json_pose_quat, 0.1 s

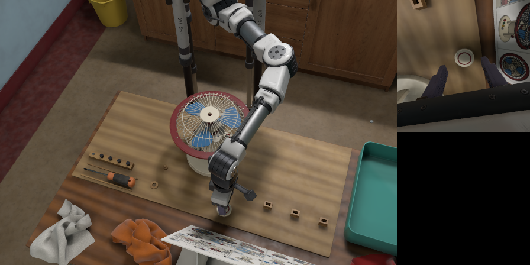R 867 -32 84, 0 0 -100, 92 -39 0, 63. Base. Camera 1425 -38 1297, -56 -5 -83, 4 100 -8
{"arm": {"position": [0.867, -0.032, 0.084], "rotation": [0.001, -0.832, -0.554, -0.003], "gripper": 0.063}, "base": [0.000, 0.000, 0.000]}

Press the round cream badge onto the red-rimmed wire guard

{"arm": {"position": [0.867, -0.031, 0.074], "rotation": [0.002, -0.832, -0.555, -0.001]}}
